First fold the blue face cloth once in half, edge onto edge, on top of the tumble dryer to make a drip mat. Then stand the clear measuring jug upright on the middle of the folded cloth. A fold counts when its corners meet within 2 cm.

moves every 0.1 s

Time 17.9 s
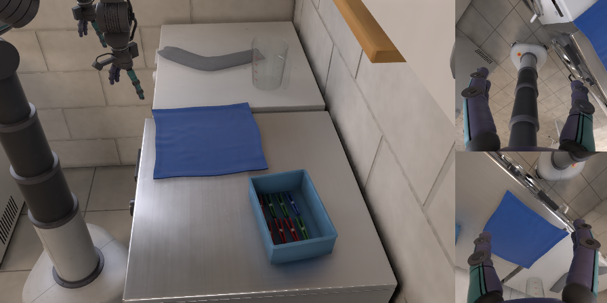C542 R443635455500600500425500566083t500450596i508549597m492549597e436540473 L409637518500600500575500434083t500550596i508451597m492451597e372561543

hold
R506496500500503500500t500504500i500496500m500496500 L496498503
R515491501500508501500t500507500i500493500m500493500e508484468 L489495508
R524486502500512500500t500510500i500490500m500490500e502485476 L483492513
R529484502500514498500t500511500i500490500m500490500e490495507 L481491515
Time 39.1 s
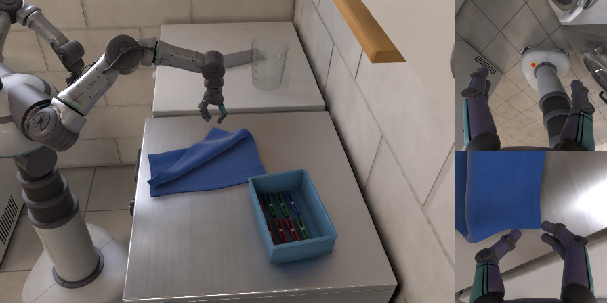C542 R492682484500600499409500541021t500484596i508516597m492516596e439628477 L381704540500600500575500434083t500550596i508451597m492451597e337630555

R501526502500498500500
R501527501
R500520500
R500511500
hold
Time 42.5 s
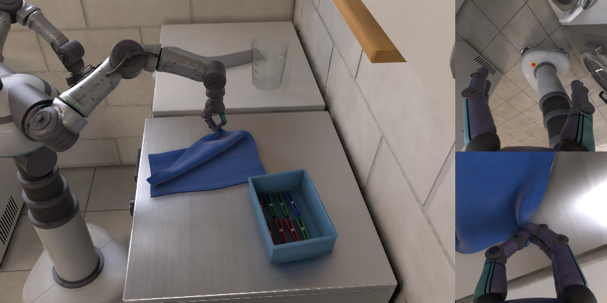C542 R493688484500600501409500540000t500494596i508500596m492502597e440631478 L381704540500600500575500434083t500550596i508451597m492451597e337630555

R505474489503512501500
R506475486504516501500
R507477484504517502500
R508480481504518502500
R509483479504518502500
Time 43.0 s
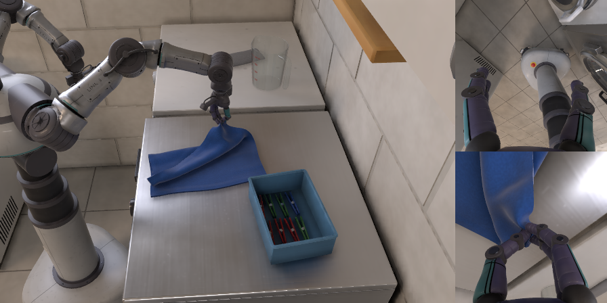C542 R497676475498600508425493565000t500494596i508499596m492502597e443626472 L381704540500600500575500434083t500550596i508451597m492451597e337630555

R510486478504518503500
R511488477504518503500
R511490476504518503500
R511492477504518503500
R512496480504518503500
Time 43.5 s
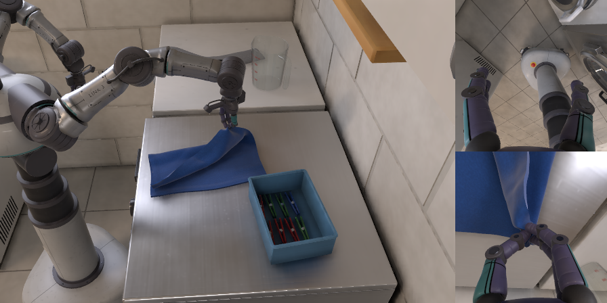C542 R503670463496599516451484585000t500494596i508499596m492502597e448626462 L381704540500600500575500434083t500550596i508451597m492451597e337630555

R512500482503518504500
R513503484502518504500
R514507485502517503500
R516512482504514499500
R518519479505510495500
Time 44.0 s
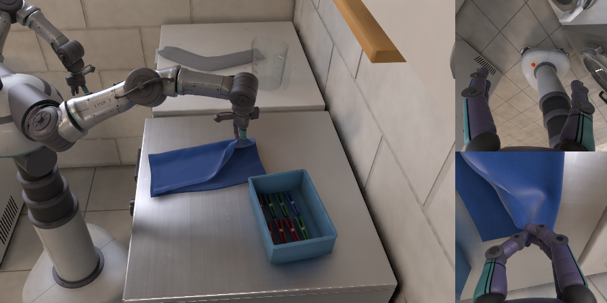C542 R511674454499597523478477595000t500494595i508499596m492502597e455634451 L381704540500600500575500434083t500550596i508451597m492451597e337630555

R520527480505507493500
R519531482505504492500
R515529486503503492500
R510523491501502494500
R505513496
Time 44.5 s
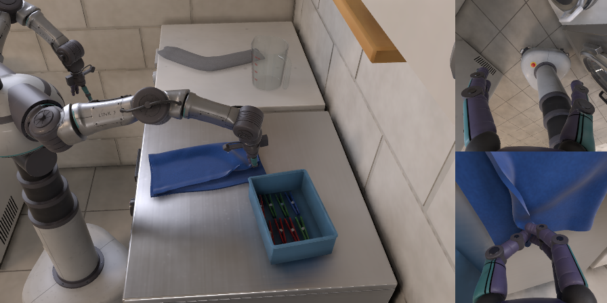C542 R519689447512595528481474595000t500494595i508499596m492502597e459642445 L381704540500600500575500434083t500550596i508451597m492451597e337630555

R502505498500500499500
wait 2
Rt500531469i500475479
Rt500525479i500483486m500480485
Rt500507495i500501497m500498496
Rt500491501i500515501m500512500
Rt500488501i500517501m500514500
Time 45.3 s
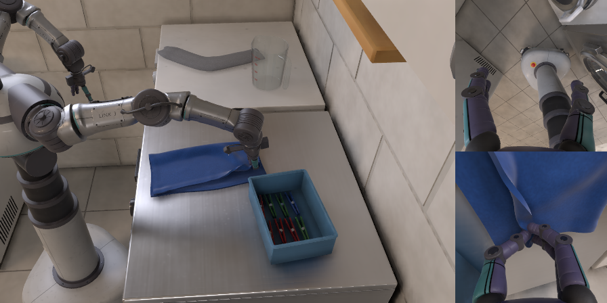C542 R519689447513595528480475595000t500494594i508503595m492505596e459643445 L381704540500600500575500434083t500550596i508451597m492451597e337630555

Rt500487501i500517501m500514500
Rt500493500i500509500m500507500
Rt500498500i500502500m500502500
hold
Rt500501500
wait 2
R500491500
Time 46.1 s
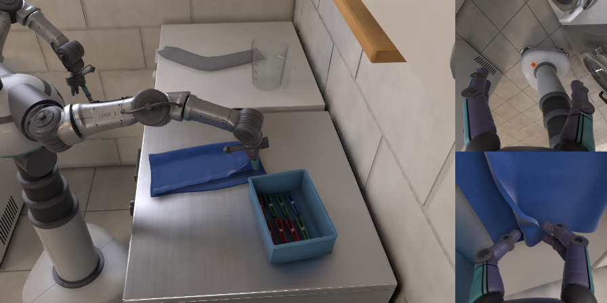C542 R519689447513595528480475595022t500483596i508516596m492516596e459643445 L381704540500600500575500434083t500550596i508451597m492451597e337630555

R499481501499500499500
R496471503497500499500
R494466505495500500500
R493466505495500501500
R494471504495499501500
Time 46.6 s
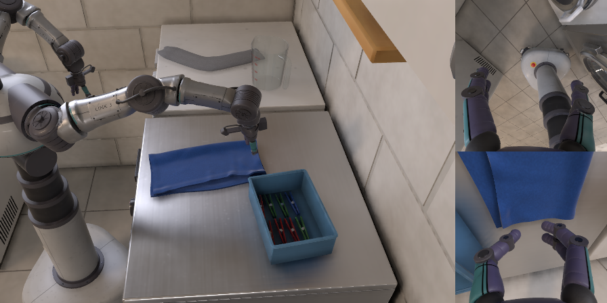C542 R517675449513597523480480596022t500483596i508516596m492516596e457635447 L381704540500600500575500434083t500550596i508451597m492451597e337630555

R496483502
hold
hold
R500500500
R500501500
R502509499499501498500
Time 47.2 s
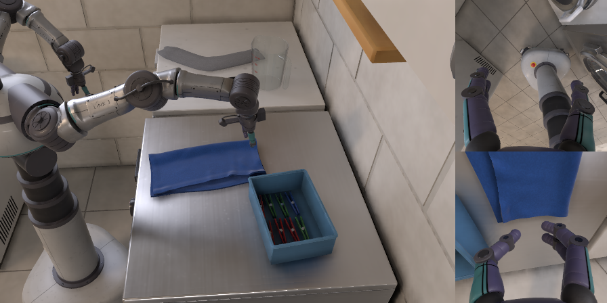C542 R516671449512597520480483596022t500483596i508516596m492516596e456634448 L381704540500600500575500434083t500550596i508451597m492451597e337630555

R505518498498501497500e500502503
R507524497497500496500
R508527496497500495500
R507526496497501495500
R506523497498501495500
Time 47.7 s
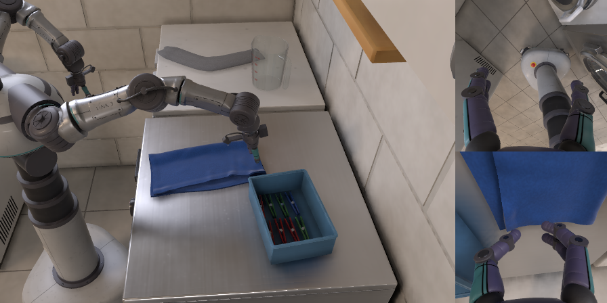C542 R520684447520597515480489597022t500483596i508516596m492516596e457637450 L381704540500600500575500434083t500550596i508451597m492451597e337630555

R504519498
R503515498
R502512498
R501509498
R500505499
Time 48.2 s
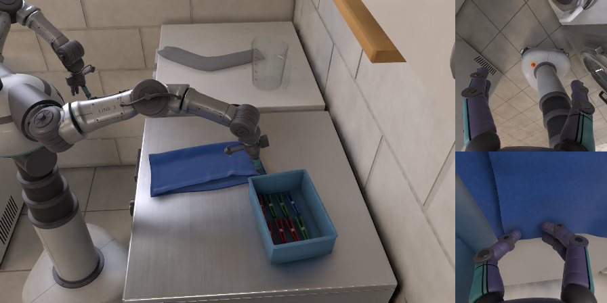C542 R521691446522596514480490597021t500483596i508516596m492516596e458641450 L381704540500600500575500434083t500550596i508451597m492451597e337630555

R500502499t500504499i500497499m500497499
R502501497t500510497i500492498m500492498
R503501496t500515494i500488496m500488496
R503500496t500511496i500491497m500491497
R503499496t500504499i500495499m500496499
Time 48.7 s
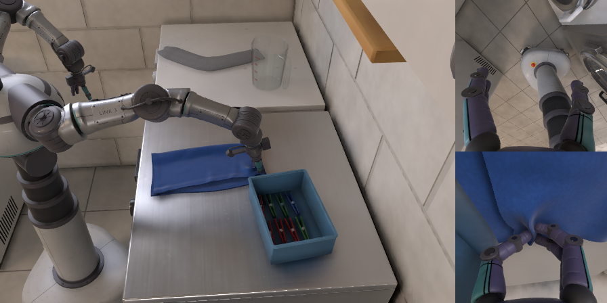C542 R522691445522596515480490597002t500495592i508509594m492508594e459643448 L381704540500600500575500434083t500550596i508451597m492451597e337630555

R502498497t500499502i500499501m500499501
R500495499t500497502i500500501m500500501
R499488500t500497502i500500501m500501501
R498479502
R493470506501500503500i500501501m500501501
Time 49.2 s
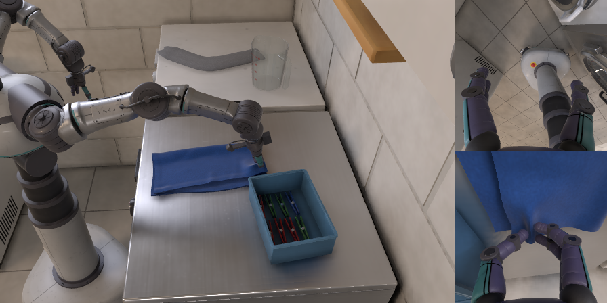C542 R522685445522597515480490597006t500491595i508509596m492509595e458641448 L381704540500600500575500434083t500550596i508451597m492451597e337630555

R487464510503499506500t500499501
R485464510504499507500t500495501i500504501m500504501
R486469509504499506500t500492502i500506501m500507501
R492481505502499504500t500493501
R497493502i500504500m500504500
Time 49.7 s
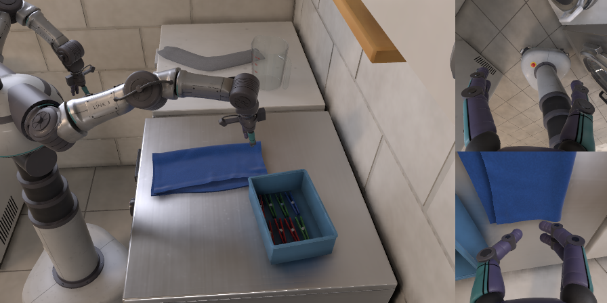C542 R516670449512597520480483596019t500484596i508514597m492515597e456633448 L381704540500600500575500434083t500550596i508451597m492451597e337630555

hold
hold
R499498508504503499500t500499500i500502500m500502500
R497496517507507498500t500496500i500505500m500505500
R496494524510510498500t500492500i500508500m500508500
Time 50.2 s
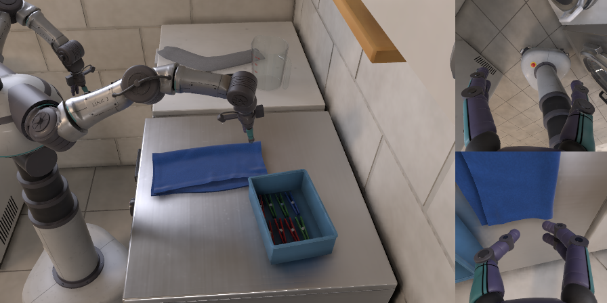C542 R515669454515595526486476596026t500481596i508518597m492518597e454631450 L381704540500600500575500434083t500550596i508451597m492451597e337630555

R496492527512511498500t500490500i500510500m500510500
R496492529513512498500t500488500i500512500m500512500
R495492530513512497500t500488500i500512500m500512500e486483513
R495492530513512497500t500488500i500512500m500512500e485483511
R495492529513512498500t500488500i500512500m500512500
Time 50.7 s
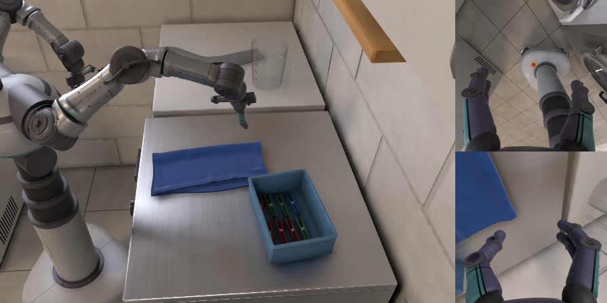C542 R513665470527586543505454589059t500464596i508535597m492534597e448623457 L381703540500600500575500434083t500550596i508451597m492451597e337630555

R495493529513512498500t500488500i500512500m500512500
R495493530513512497500t500488500i500512500m500512500
R496493530513512497500i500509500m500509500
R497494531513512497500
R497496535513512497500
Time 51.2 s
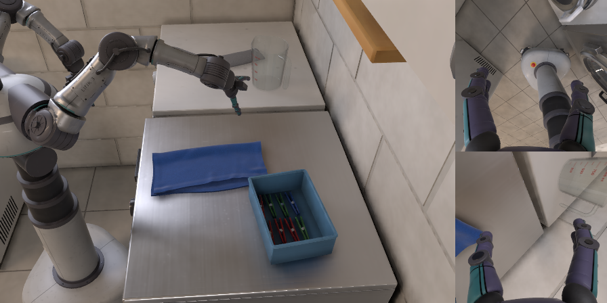C542 R512662487542573554520434573083t500451597i508549597m492549597e440618464 L381704540500600500575500434083t500550596i508451597m492451597e337630555

R498497541513512498500
R500499547513512498500
R502501551513512497500
R502502552513512497500
R502503552513511497500
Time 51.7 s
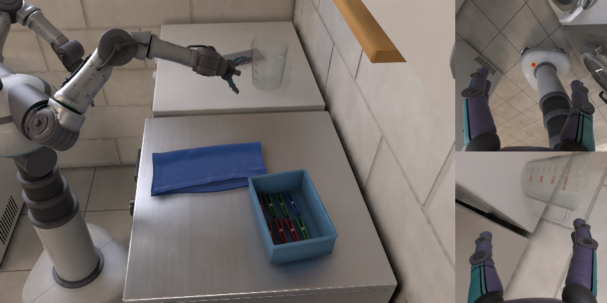C542 R512662513558557559531418549083t500451597i508549597m492549597e436621475 L381704540500600500575500434083t500550596i508451597m492451597e337630555

R502503551513511497500
R502502548512511498500
R502501540510509498500
R501501530507507498500
R500501516504504499500
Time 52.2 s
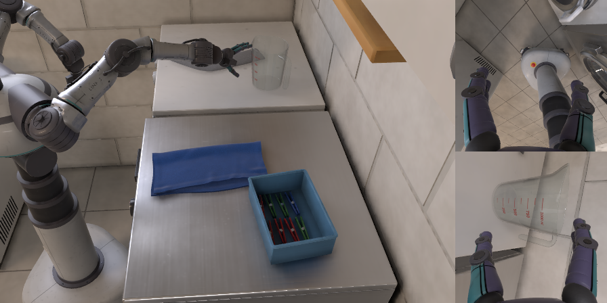C542 R513663534569544557534410529083t500451596i508549597m492549597e435633484 L381704540500600500575500434083t500550596i508451597m492451597e337630555

hold
R500499500
hold
hold
R508503504503500496500
R515508509506500493500
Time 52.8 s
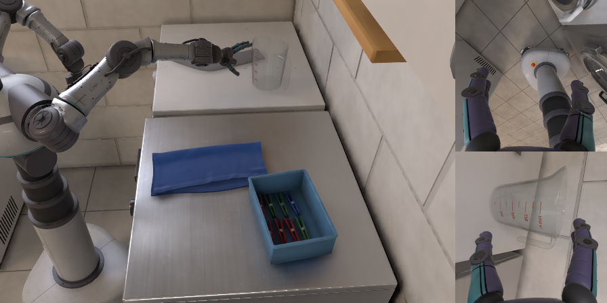C542 R515663535570541558532409526083t500451597i508549597m492549597e436636484 L381704540500600500575500434083t500550596i508451597m492451597e337630555

R519511510507501492500
R518511509507501492500
R512511505505501494500
R505512503502500497500e511527492
R501508502e505516495
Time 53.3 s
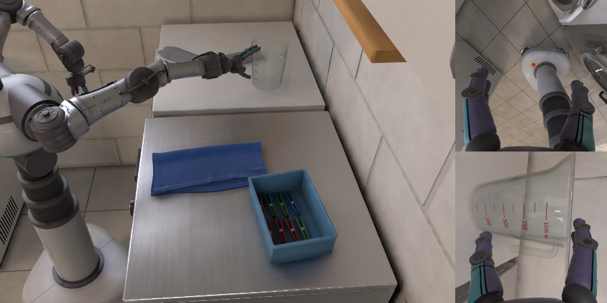C542 R522669539575528560522404517083t500451597i508549597m492549597e445653480 L381704540500600500575500434083t500550596i508451597m492451597e337630555

hold
Ri500499500
hold
R500500499499500501500
R498500497497500503500
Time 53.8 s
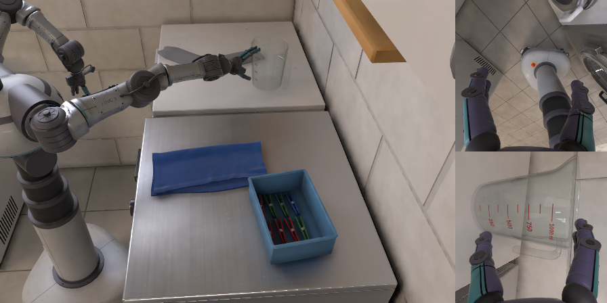C542 R522670539574529560522404518083t500451596i508551596m492551596e445654480 L381704540500600500575500434083t500550596i508451597m492451597e337630555

R495499496495500506500i500498500
R493499496494500507500m500497501
R493499495494500508500i500497501
R493499494494500508500
R494499494493500508500i500496502
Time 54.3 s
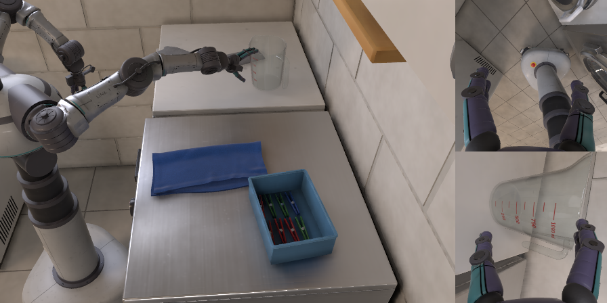C542 R518670536569545557535411528083t500451596i508551596m492551596e441646483 L381704540500600500575500434083t500550596i508451597m492451597e337630555

R493498494493500509500m500495501
R493499494493500509500m500495502
R493499494493500508500i500495502
R493499495493500508500m500495502
R493501495493500508500m500494502
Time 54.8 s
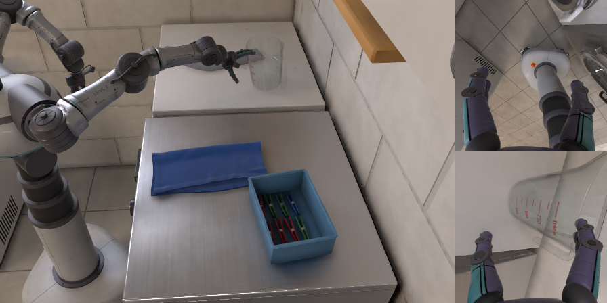C542 R515669533562561550548421539083t500451596i508550596m492551596e441644483 L381704540500600500575500434083t500550596i508451597m492451597e337630555

R493504494494500507500i500495502m500494502
R496503496496500505500m500495502
R498500499m500498501
Ri500498501m500500501
hold
Rt500501499i500499500m500500499
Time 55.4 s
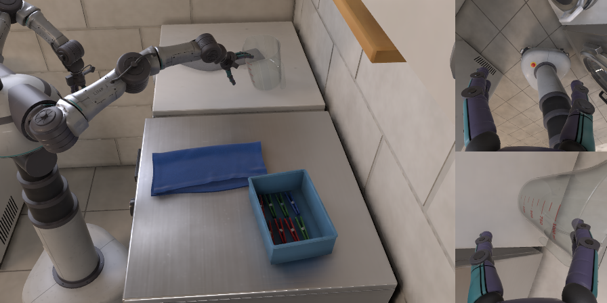C542 R513670532558567547552426542083t500451597i508548597m492548597e441643483 L381704540500600500575500434083t500550596i508451597m492451597e337630555

Rt500504500i500501500m500500499
Rm500501499
Rt500504500i500501500
Rt500504499m500501500
hold
Rt500503499
Rt500503500
hold
Rt500502500
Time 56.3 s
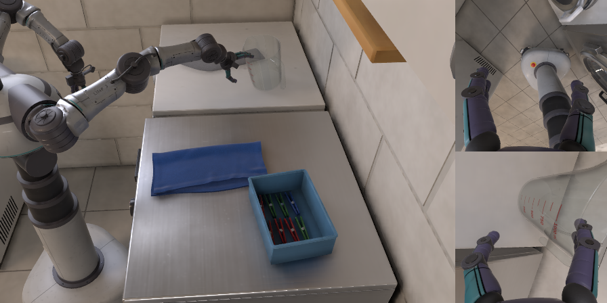C542 R513670532558567547552426542078t500460596i508550597m492549596e441643483 L381704540500600500575500434083t500550596i508451597m492451597e337630555

Rt500502500
hold
hold
Rt500501500
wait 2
Rt500501501i500495502m500495502
Rt500504501i500493502m500493502
Rt500504501i500493502m500493502
hold
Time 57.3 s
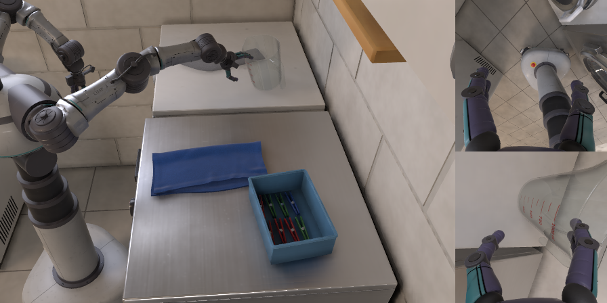C542 R513670532558567547552426542068t500465597i508545598m492544598e441643483 L381704540500600500575500434083t500550596i508451597m492451597e337630555

Rt500503500i500496501m500496501
Rt500504500i500495501m500496501
Rt500505500i500495501m500495501
Rt500505500i500494501m500494501
Rt500506500i500493501m500494501
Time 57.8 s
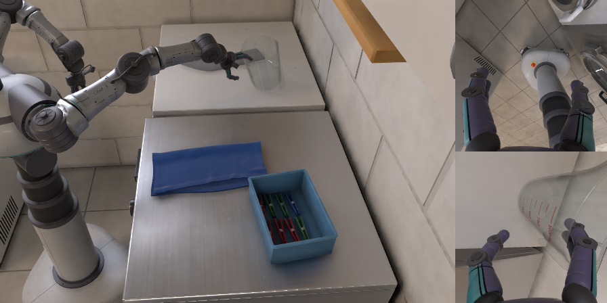C542 R513670532558567547552426542057t500471597i508540599m492538599e441643483 L381704540500600500575500434083t500550596i508451597m492451597e337630555

Rt500506500i500493501m500493501
Rt500507499i500493500m500493500
Rt500507499i500493500m500493500
Rt500507498i500492499m500493499
Rt500510497i500489498m500489498
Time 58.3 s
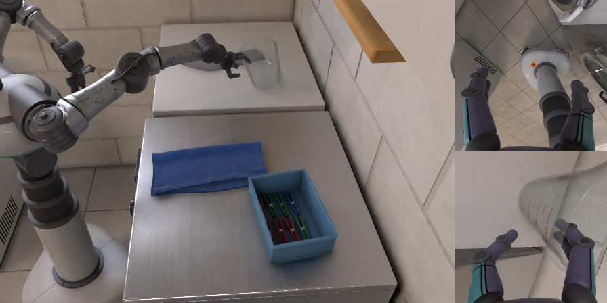C542 R513670532558567547552426542037t500481595i508530599m492529599e441643483 L381704540500600500575500434083t500550596i508451597m492451597e337630555

Rt500514495i500486496m500486496
Rt500516494i500484495m500484495
Rt500517493i500482494m500483494
Rt500514494i500485495m500485495
Rt500490506i500504502m500503502
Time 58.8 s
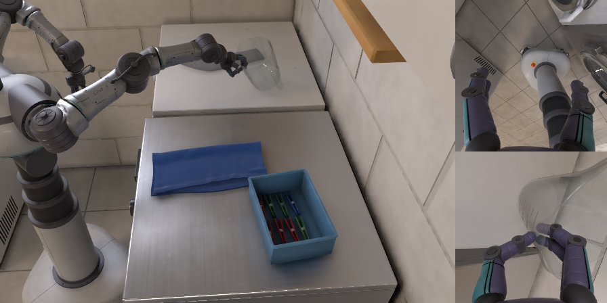C542 R513670532558567547552426542000t500499589i508511594m492510594e441643483 L381704540500600500575500434083t500550596i508451597m492451597e337630555

Rt500495505i500500502m500501502
Rt500508496i500488496m500489496
Rt500525479i500475487m500476487
Rt500526476i500475485m500475485
Rt500523479i500477486
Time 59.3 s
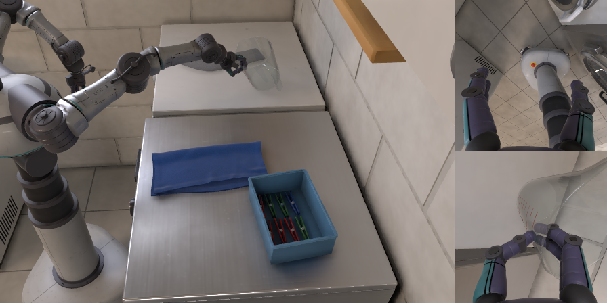C542 R513670532558567547552426542000t500500591i508508594m492507594e441643483 L381704540500600500575500434083t500550596i508451597m492451597e337630555

Rt500522480m500477486
R500499500t500521481i500476485m500476485
R500498500
hold
hold
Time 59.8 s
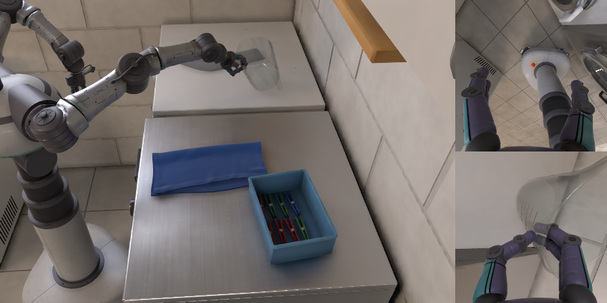C542 R513670532558567547552426542000t500499591i508508595m492507595e441644482 L381704540500600500575500434083t500550596i508451597m492451597e337630555

R499498500
hold
R500498499
R500499499
hold
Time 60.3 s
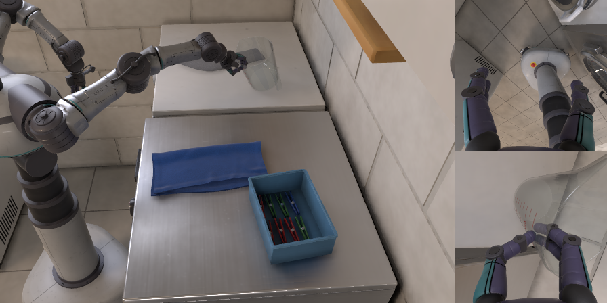C542 R513669532558567547552426542000t500499591i508508595m492507595e441643482 L381704540500600500575500434083t500550596i508451597m492451597e337630555

hold
R495491496499500502500t500521481m500476483
R489482491497500504500
R481475485494500507500
R476471481492500509500t500521482i500474482
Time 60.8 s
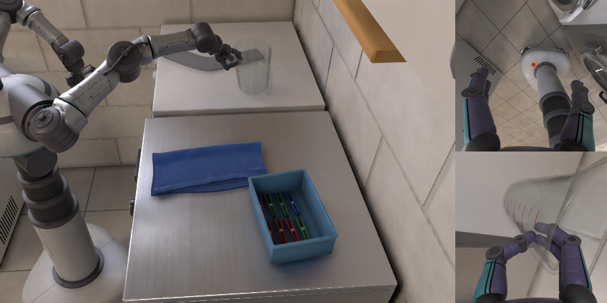C542 R507662527552574542558433547000t500500591i508509596m492507595e437636484 L381704540500600500575500434083t500550596i508451597m492451597e337630555

R474472479492500510500
R477477481493500509500
R486486489496500505500
R495495496
hold
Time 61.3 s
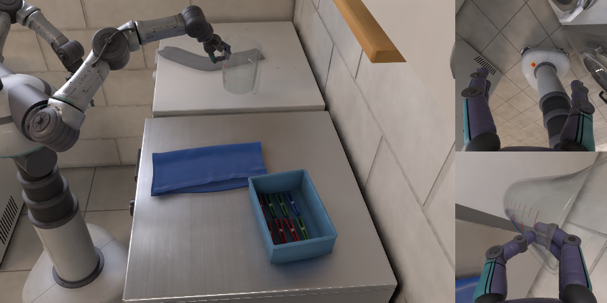C542 R500654521544582536564443552000t500500591i508509596m492507595e430627484 L381704540500600500575500434083t500550596i508451597m492451597e337630555

R500499500t500520483i500474481m500475482
R499499498
R495499486500503500500
R490498472499507500500
R486498462499509499500
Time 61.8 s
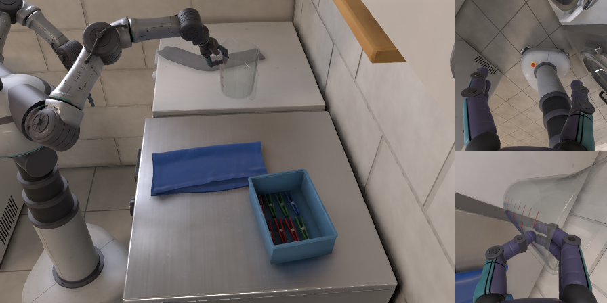C542 R497654513546583532567444548000t500500591i508509595m492507595e425624485 L381704540500600500575500434083t500550596i508451597m492451597e337630555

R484498458499510499500e472478497
R484498456499511500500t500520485e476474489
R484499456500511500500e479473484
R484499456499511500500e481474480
R484498457499511500500e483478481
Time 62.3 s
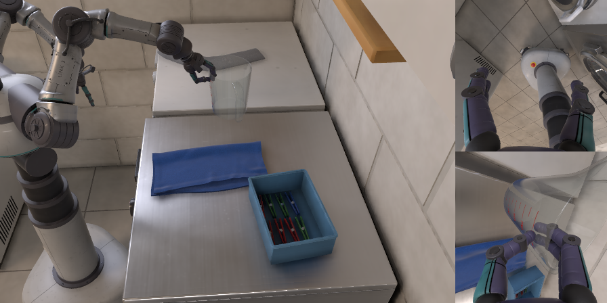C542 R488654490552583522575444535000t500499592i508509596m492507595e412611479 L381704540500600500575500434083t500550596i508451597m492451597e337630555

R484498457499510500500e483485486
R484498457499510499500e484489490
R484498457499511499500e485492491
R484499457499511500500e487492490
R485499457499511500500e489492489
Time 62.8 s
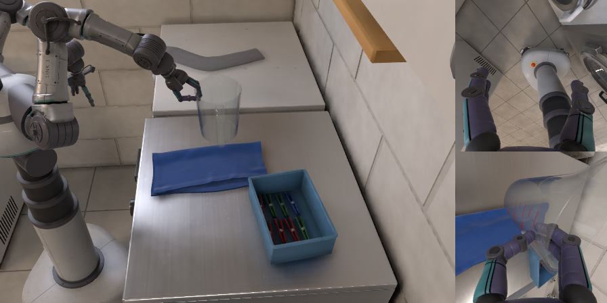C542 R480653466555583510580444520000t500499592i508509596m492507595e404604473 L381704540500600500575500434083t500550596i508451597m492451597e337630555

R485499457499511500500e490493488
R485504459499510500500
R486510464499509500500
R492516478
R497518491500502499500i500474480m500475481
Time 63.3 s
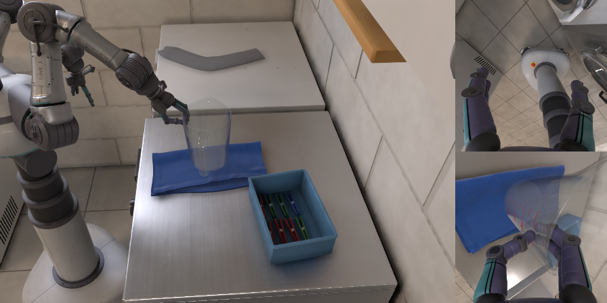C542 R474658449556583501583444509000t500499592i508509595m492507595e402601467 L381704540500600500575500434083t500550596i508451597m492451597e337630555

R499512498
hold
hold
hold
hold
R500500500t500519485i500474479m500475480
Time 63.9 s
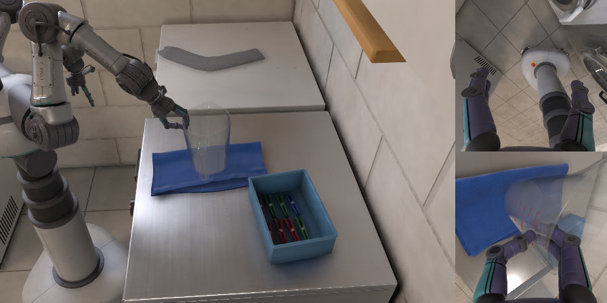C542 R474660449556583501582444509000t500499592i508509595m492507595e403601466 L381704540500600500575500434083t500550596i508451597m492451597e337630555

R499502500
R498503499
R498504499
R499505499
R499505499
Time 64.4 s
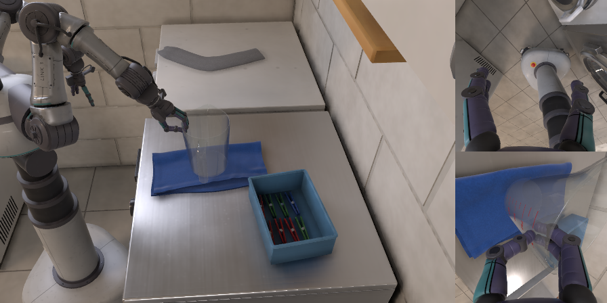C542 R473663449556583501582444509000t500499592i508508595m492507595e403600464 L381704540500600500575500434083t500550596i508451597m492451597e337630555

R499505500
R500505500
R500499500t500519487
hold
hold
